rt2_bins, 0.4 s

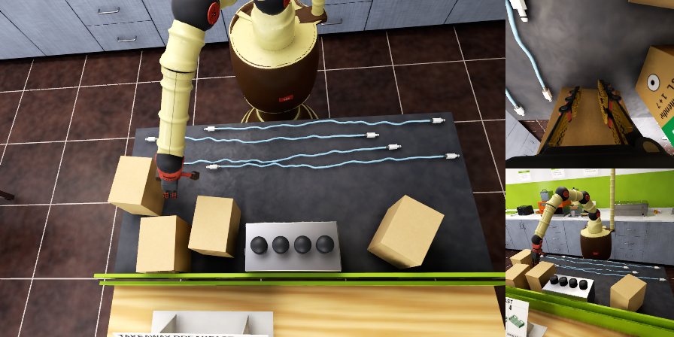R 499 -524 66, -6 -32 -95, 98 -19 0, 36. Base. Camera 940 -188 1148, -38 -2 -93, 22 97 -11

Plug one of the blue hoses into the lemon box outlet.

0 87 185 163 145 124 124 185 128 128 128
